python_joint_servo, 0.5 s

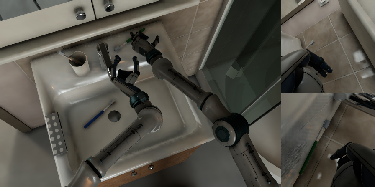R joints 107 -4 30 39 41 16 -153, 869 -63 918, 83 -48 -30, 50 87 0, 65, tips 15 -10 122, 16 103 119, 6 37 87, -9 32 79, -18 32 70. L joints 121 35 70 106 1 87 -4, 680 69 1111, 89 -44 9, -45 -86 25, 45, tips 15 -18 122, 24 -77 123, 6 -78 123, -9 -32 79, -18 -32 70. Torso joints 662. Camera 231 169 1950, 35 -12 -93, -32 -95 0
right.servo_j([1.859, -0.062, 0.516, 0.687, 0.709, 0.285, -2.670])
right.gripper.move(0.065)
right.move_thumb(0.015, -0.010, 0.122)
right.move_index(0.016, 0.103, 0.119)
right.move_middle(0.006, 0.037, 0.087)
right.move_ring(-0.009, 0.032, 0.079)
right.move_little(-0.018, 0.032, 0.070)
left.servo_j([2.115, 0.613, 1.220, 1.846, 0.016, 1.525, -0.077])
left.gripper.move(0.045)
left.move_thumb(0.015, -0.018, 0.122)
left.move_index(0.024, -0.077, 0.123)
left.move_middle(0.006, -0.078, 0.123)
left.move_ring(-0.009, -0.032, 0.079)
left.move_little(-0.018, -0.032, 0.070)
torso.move(0.662)

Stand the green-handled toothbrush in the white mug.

right.servo_j([1.829, -0.089, 0.489, 0.640, 0.661, 0.228, -2.629])
right.move_middle(0.006, 0.036, 0.087)
right.move_ring(-0.009, 0.031, 0.078)
right.move_little(-0.018, 0.032, 0.071)
left.servo_j([2.115, 0.615, 1.220, 1.845, 0.017, 1.522, -0.079])
left.move_index(0.024, -0.078, 0.123)
left.move_middle(0.006, -0.077, 0.123)
left.move_ring(-0.008, -0.031, 0.078)
left.move_little(-0.017, -0.033, 0.071)
